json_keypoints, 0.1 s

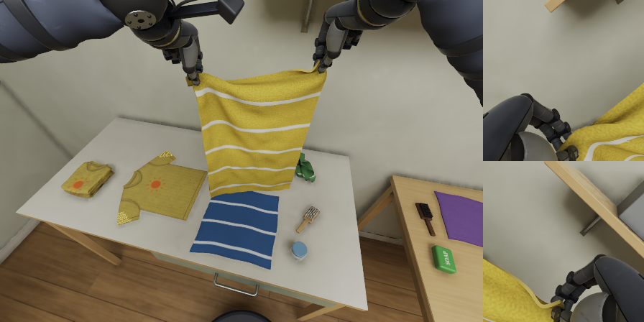R 545 -163 617, 21 0 -98, 98 0 21, 0, tips 17 43 123, 23 55 125, 7 54 124, -10 43 56, -22 42 51. L 545 99 592, 20 0 -98, -98 0 -20, 1, tips 20 -41 123, 23 -59 126, 5 -55 124, -10 -43 56, -22 -42 51. Base. Head 0 49. Camera 129 0 802, 66 0 -75, 0 -100 0
{"right": {"points": [520.0, -163.4, 734.7, 535.5, -163.1, 615.3, 555.0, -163.0, 619.5], "thumb": [16.8, 42.8, 122.8], "index": [23.2, 54.7, 125.0], "middle": [7.1, 53.8, 124.2], "ring": [-10.5, 42.7, 55.8], "little": [-22.1, 42.0, 51.1]}, "left": {"points": [520.5, 98.7, 709.4, 534.8, 98.8, 589.8, 555.2, 98.8, 594.1], "thumb": [19.8, -40.8, 122.6], "index": [23.0, -58.5, 125.5], "middle": [5.0, -54.8, 124.0], "ring": [-10.0, -43.0, 56.3], "little": [-22.2, -42.2, 51.1]}, "base": [0.0, 0.0, 0.000], "head": [-0.001, 0.850]}

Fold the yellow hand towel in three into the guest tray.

{"right": {"points": [519.8, -163.5, 735.0, 535.2, -163.2, 615.6, 554.8, -163.1, 619.8], "thumb": [18.3, 62.6, 113.2], "index": [20.9, 42.8, 120.0], "middle": [5.7, 44.5, 119.5], "ring": [-10.2, 42.6, 56.1], "little": [-21.6, 42.0, 51.1]}, "left": {"points": [520.2, 98.8, 709.7, 534.8, 98.9, 590.1, 554.8, 98.9, 594.3], "thumb": [17.8, -60.3, 113.8], "index": [21.0, -44.8, 120.2], "middle": [5.0, -47.3, 119.7], "ring": [-10.4, -42.6, 57.0], "little": [-21.9, -42.2, 51.1]}}
